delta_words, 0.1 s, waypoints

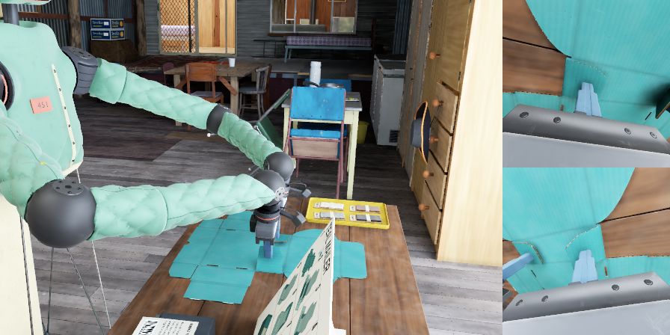R 53 601 1135, 4 97 23, -18 23 -96, 0. L 81 626 1302, -3 99 -13, -18 -14 -97, 0. Base. Camera 646, 0 30 95, 100 -1 0

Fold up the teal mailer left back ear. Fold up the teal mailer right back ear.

R right 2 down 24 away 13 tipnear 5 tipleft 1 L down 3 tipnear 1 B500500501
